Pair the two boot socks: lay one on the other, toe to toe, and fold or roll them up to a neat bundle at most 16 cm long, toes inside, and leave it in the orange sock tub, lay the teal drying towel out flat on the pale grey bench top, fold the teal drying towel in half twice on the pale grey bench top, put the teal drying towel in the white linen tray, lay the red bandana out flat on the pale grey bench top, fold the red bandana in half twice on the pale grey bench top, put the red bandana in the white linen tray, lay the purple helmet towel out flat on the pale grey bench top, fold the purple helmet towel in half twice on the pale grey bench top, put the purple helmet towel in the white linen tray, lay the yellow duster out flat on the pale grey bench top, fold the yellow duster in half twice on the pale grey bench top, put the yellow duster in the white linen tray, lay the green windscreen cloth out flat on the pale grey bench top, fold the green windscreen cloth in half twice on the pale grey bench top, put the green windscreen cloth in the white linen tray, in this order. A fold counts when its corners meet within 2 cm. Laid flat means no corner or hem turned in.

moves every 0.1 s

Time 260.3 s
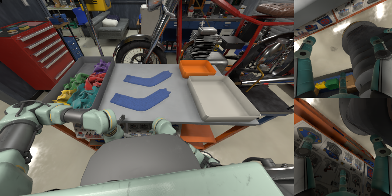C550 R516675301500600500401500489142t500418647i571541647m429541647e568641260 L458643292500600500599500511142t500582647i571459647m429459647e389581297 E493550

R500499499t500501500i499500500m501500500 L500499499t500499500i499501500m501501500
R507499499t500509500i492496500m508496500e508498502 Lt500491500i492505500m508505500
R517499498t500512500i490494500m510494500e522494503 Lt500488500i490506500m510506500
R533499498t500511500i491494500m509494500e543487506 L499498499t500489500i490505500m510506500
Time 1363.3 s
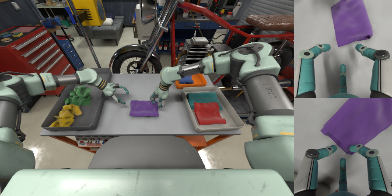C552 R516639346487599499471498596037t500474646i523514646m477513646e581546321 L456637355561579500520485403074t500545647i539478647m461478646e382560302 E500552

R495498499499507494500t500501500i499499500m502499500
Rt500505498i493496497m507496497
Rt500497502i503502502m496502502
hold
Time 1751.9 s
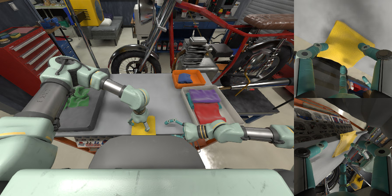C552 R527637294417554516447416510089t500447647i545526647m455526647e635575263 L489639310502600498538501592086t500552646i544474646m456475646e422557324 E500552

R496503498500504502500 L492487498494480491500
R497502498500503502500 L490488499493479490500
R497502498501503502500 L488489499493479490500
R498501498501503501500 L487490498493479491500
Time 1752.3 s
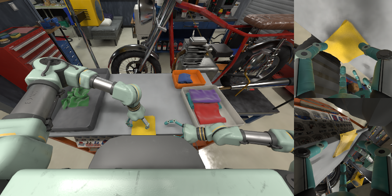C552 R527638294417552519449415512089t500447647i545526647m455526647e635578260 L487635310513599493517505598088t500552646i545474646m455474646e412557321 E500552

R498501498501503501500 L486491497494479491500
R498501498500503501500 L484493497494479491500
R498501498500503502500 L483494498494479490500
R498500498501503502500 L482494498494479490500
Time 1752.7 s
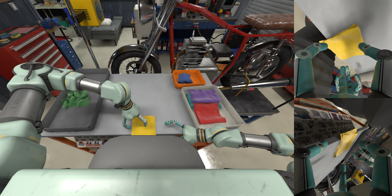C552 R526639294417551522451414513089t500447647i545526647m455526647e635581258 L483633310525596490494511599088t500552646i545474646m455474646e399559316 E500552

R499500499501503502500 L482495497494479491500
R499500499501503502500 L483495497494479491500
R499501499500503502500 L483496496494479491500
R499501498500503501500 L484498496494479491500
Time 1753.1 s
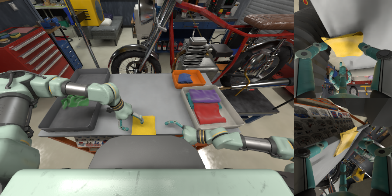C552 R527639294416549525453413514089t500447647i545526647m455526647e635583255 L479632309536593491475519595088t500552646i545474646m455474646e387562308 E500552

R498501498501503501500 L484498496494479491500
R498501498501503501500 L485499496493479490500
R498501499501503502500 L486499496492479490500
R498501499 L487500496491480490500
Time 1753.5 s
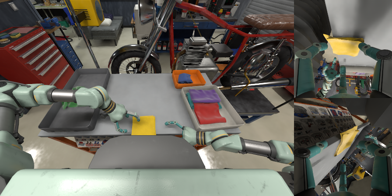C552 R526640294417547528455412515089t500447647i545526647m455526647e635585252 L473631309548587495454531583088t500552646i545474646m455474646e377565298 E500552

R498501499 L488500495489481491500
R498502499 L488500494489481491500
R498502500 L488500493488481491500
L488500491488481491500
